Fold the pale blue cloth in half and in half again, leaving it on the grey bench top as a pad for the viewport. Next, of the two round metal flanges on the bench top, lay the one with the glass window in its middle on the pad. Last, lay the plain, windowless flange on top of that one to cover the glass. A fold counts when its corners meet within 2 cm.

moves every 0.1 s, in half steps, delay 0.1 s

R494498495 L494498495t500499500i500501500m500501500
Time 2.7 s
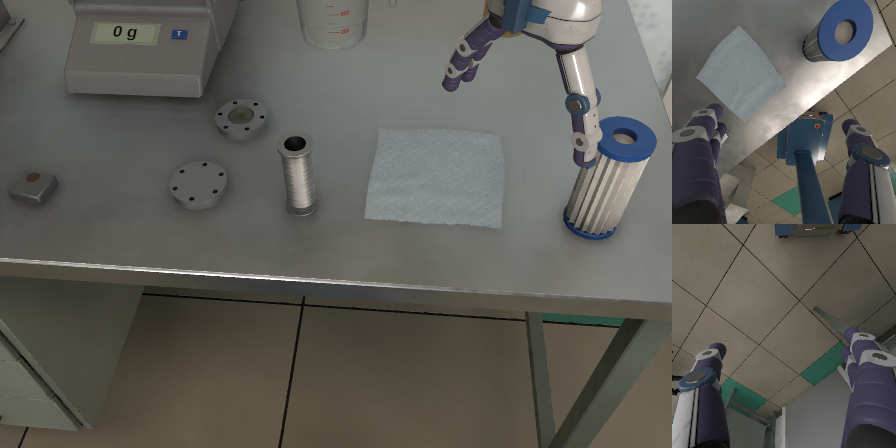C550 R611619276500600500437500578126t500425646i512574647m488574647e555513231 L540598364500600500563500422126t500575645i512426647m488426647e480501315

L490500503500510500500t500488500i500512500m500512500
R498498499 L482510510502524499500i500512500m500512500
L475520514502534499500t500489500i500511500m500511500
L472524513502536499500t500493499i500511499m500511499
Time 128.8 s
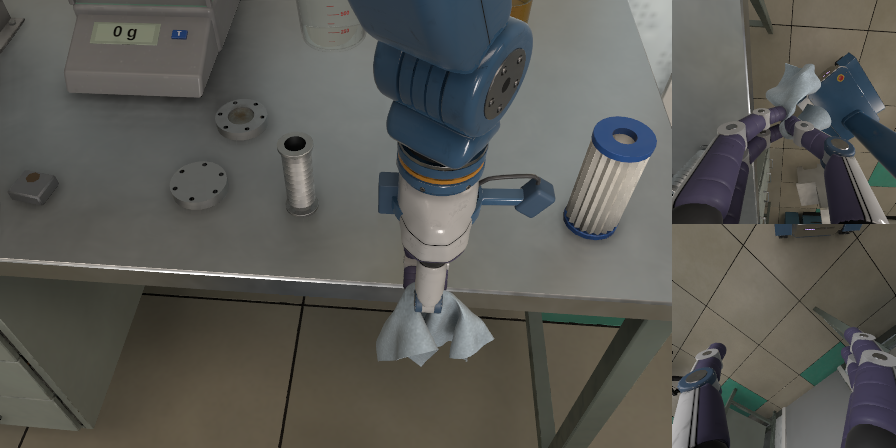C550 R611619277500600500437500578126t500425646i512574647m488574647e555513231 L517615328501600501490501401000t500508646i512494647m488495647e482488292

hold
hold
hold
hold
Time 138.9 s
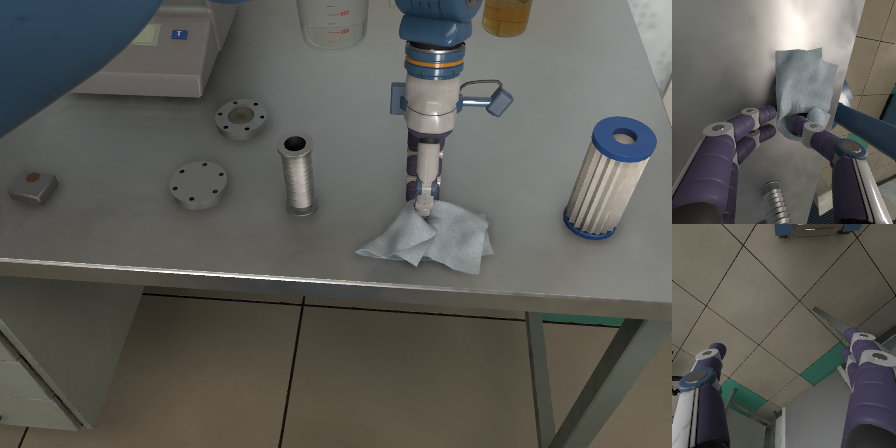C550 R611619277500600500437500578126t500425646i512574647m488574647e555513231 L521635370496594466491466406017t500517645i512484647m488484647e476535335

L477508473497500503500
hold
hold
hold
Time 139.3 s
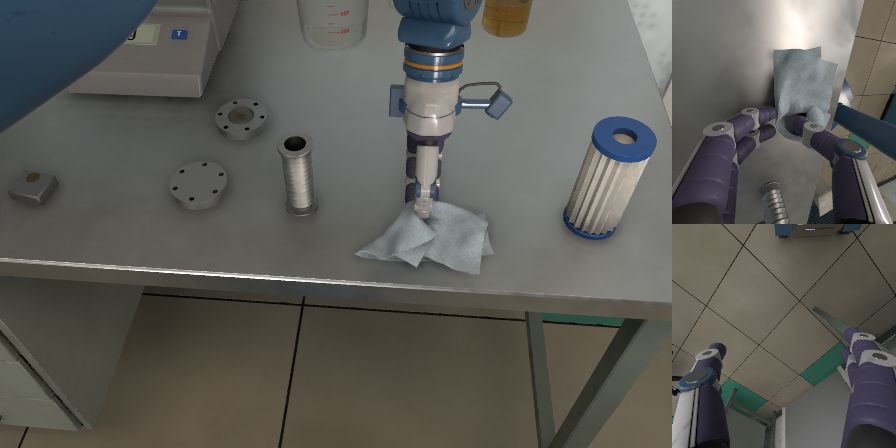C550 R611619277500600500437500578126t500425646i512574647m488574647e555513231 L521635370497594467490466406017t500517645i512484647m488484647e476533334

L480508483504498501500
L481508485513498500500
L478506488515500500500
L479502492512500498500
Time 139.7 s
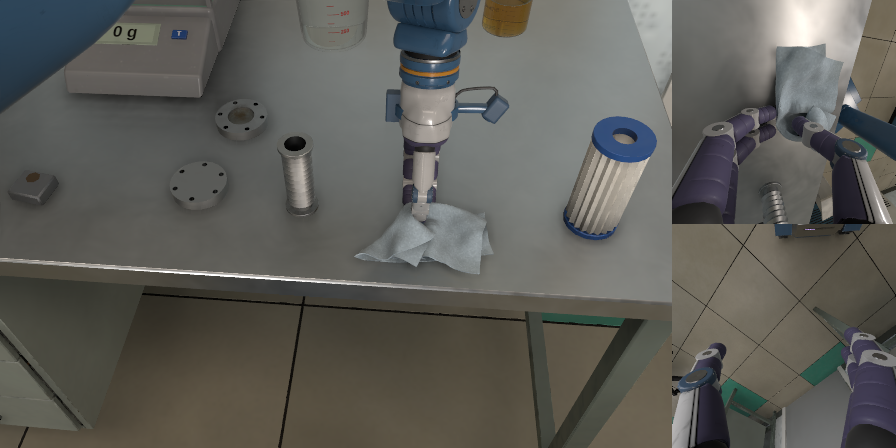C550 R611619277500600500437500578126t500425646i512574647m488574647e555513231 L520636370497596473491472404017t500517645i512484647m488484647e475530334

L475500495
L474498497
L473498500
L473496502
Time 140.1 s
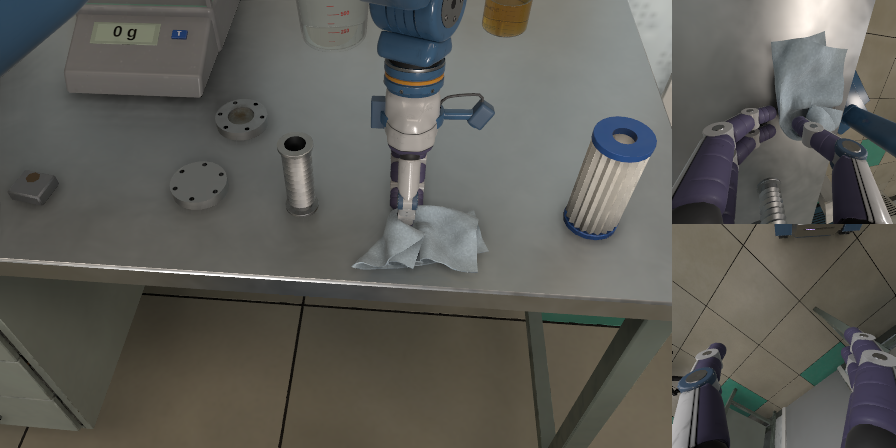C550 R611619277500600500437500578126t500425646i512574647m488574647e555513231 L516636369498597476491476403017t500517645i512484647m488484647e473525334

L473496500
L475496499
L481498500
L489498499
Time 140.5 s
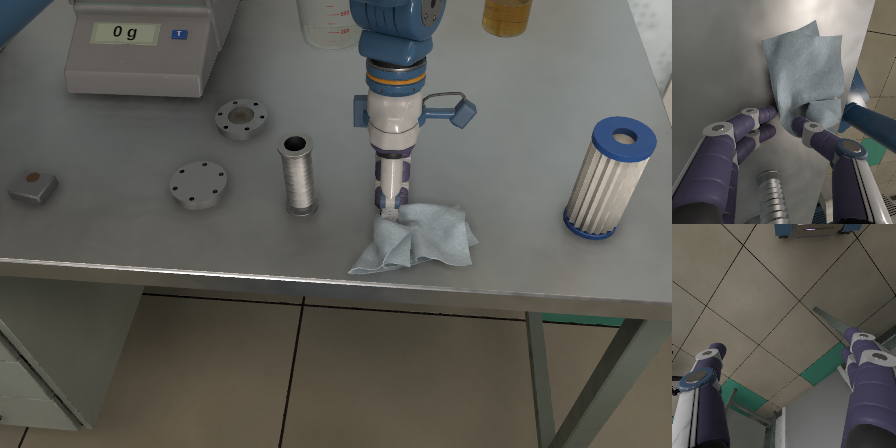C550 R611619277500600500437500578126t500425646i512574647m488574647e555513231 L512636370498597476491476403017t500517645i512484647m488484647e470523336

hold
hold
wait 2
L496496499
L496496501
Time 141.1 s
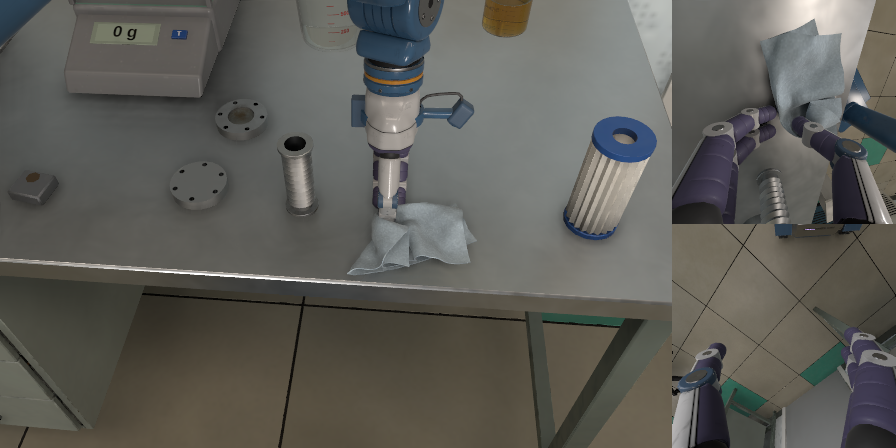C550 R611619277500600500437500578126t500425646i512574647m488574647e555513231 L512636370498597476490476403017t500517645i512484647m488484647e470523336

hold
hold
hold
L493478498
L494458500
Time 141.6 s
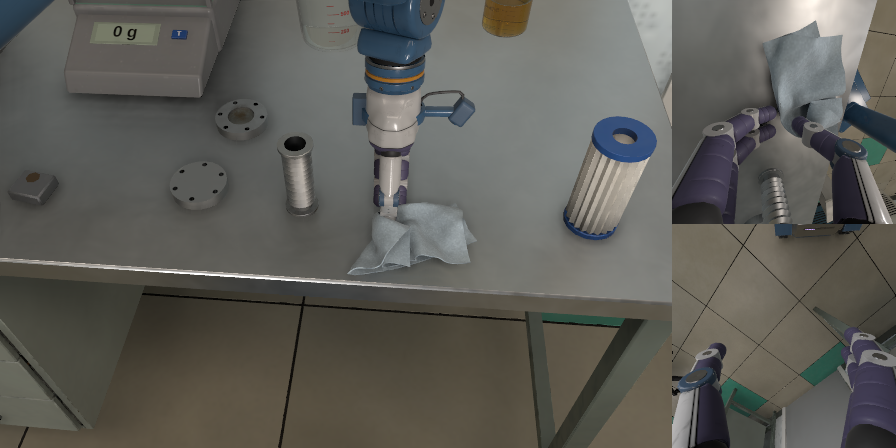C550 R611619277500600500437500578126t500425646i512574647m488574647e555513231 L512636370498597476490476403017t500517645i512484647m488484647e470523336

L496448501
L499448496504500501500
L506452479515500500500
L517456461525500499500
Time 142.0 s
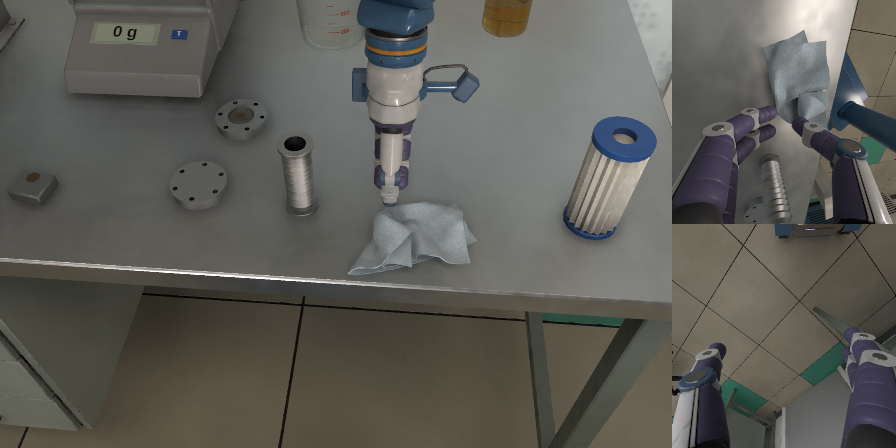C550 R611619277500600500437500578126t500425646i512574647m488574647e555513231 L512627371498597477490477403017t500517645i512484647m488484647e468516335

L526458448533500498500
L525464446532500496500
L516476462520500498500
hold
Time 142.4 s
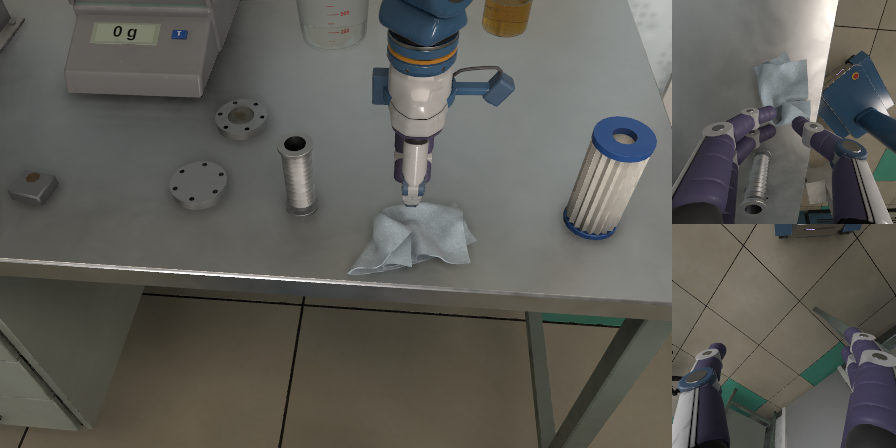C550 R611619277500600500437500578126t500425646i512574647m488574647e555513231 L518619362500600498490498401017t500517645i512484647m488484647e471500323

hold
hold
hold
hold
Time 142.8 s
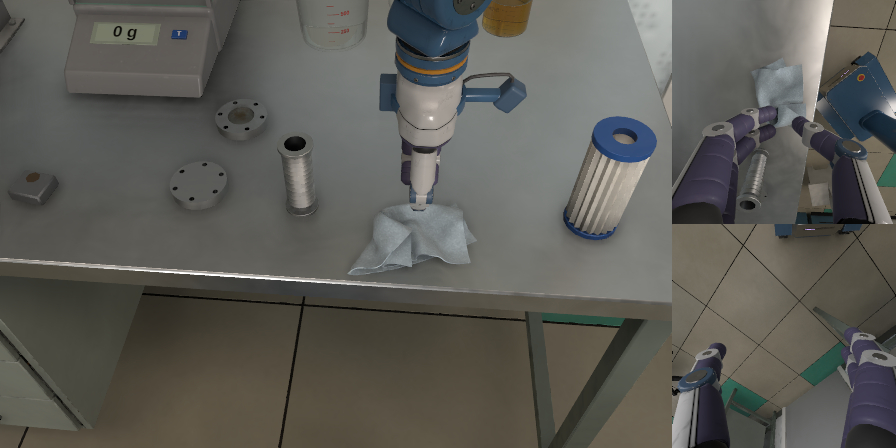C550 R611619277500600500437500578126t500425646i512574647m488574647e555513231 L518618360500600501490501401017t500517645i512484647m488484647e472499321

L494496495
L494496495
hold
L496498499
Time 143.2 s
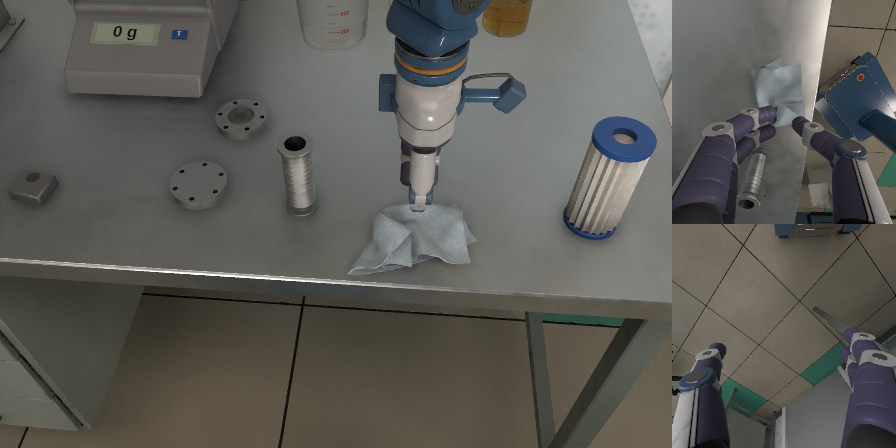C550 R611619277500600500437500578126t500425646i512574647m488574647e555513231 L518618360500600501490501401017t500517645i512484647m488484647e472498321

hold
hold
Lt500512500i500488500m500488500
Lt500524500i500476500m500476500
